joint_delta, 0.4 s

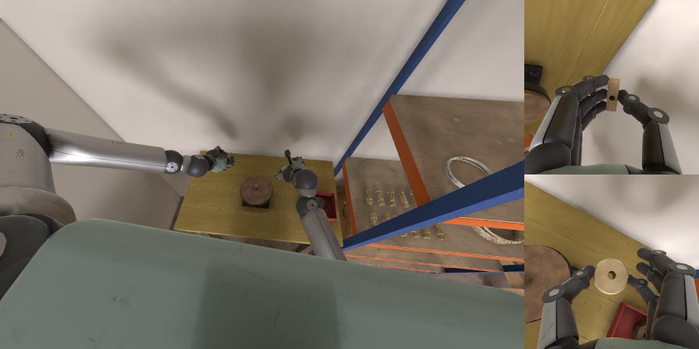R joints -4 2 -29 109 17 -62 63, 545 -32 155, 64 20 -74, 52 -82 23, 61, tips 0 -34 145, 23 45 147, 0 45 146, -23 28 147. L joints 77 59 -125 113 1 -43 -39, 561 252 155, 70 -12 -71, 64 56 53, 11, tips 0 16 145, 23 -12 146, 0 -12 147, -23 -12 146. Torso joints 900. Base. Camera 120 13 810, 50 8 -86, 16 -99 0

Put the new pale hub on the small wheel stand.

R474492402510491524469485t500511498i500500500m500500500r500485496 L500500500500500500500489t500487495i500507498m500507497r500507497 B500500500
